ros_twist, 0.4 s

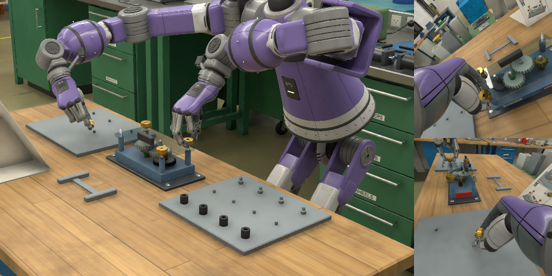R 533 -282 48, -40 23 -89, 53 85 -2, 11, tips 15 29 125, 15 64 126, 6 45 63, -10 42 56. L 474 89 96, 0 0 -100, -100 -9 0, 19, tips 15 -30 124, 24 -63 125, 6 -63 125, -10 -43 56. Base. Camera 1408 1311 662, -59 -73 -34, -78 63 1

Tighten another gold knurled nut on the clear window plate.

right_twist: {linear: {x: 0.011, y: 0.021, z: 0.010}, angular: {x: -0.41, y: -0.58, z: -0.05}}
right_gripper: {position: 0.000}
right_thumb: {thumb_x: 0.000, thumb_y: 0.000, thumb_z: 0.000}
right_index: {index_x: 0.000, index_y: 0.000, index_z: 0.000}
right_middle: {middle_x: 0.000, middle_y: 0.000, middle_z: 0.000}
right_ring: {ring_x: 0.000, ring_y: 0.000, ring_z: 0.000}
left_twist: {linear: {x: 0.000, y: 0.000, z: 0.000}, angular: {x: 0.00, y: 0.00, z: 0.00}}
left_gripper: {position: 0.004}
left_thumb: {thumb_x: 0.000, thumb_y: 0.000, thumb_z: 0.000}
left_index: {index_x: 0.000, index_y: 0.000, index_z: 0.000}
left_middle: {middle_x: 0.000, middle_y: 0.000, middle_z: 0.000}
left_ring: {ring_x: 0.000, ring_y: 0.000, ring_z: 0.000}
cmd_vel: {linear: {x: 0.000, y: 0.000}, angular: {z: 0.000}}
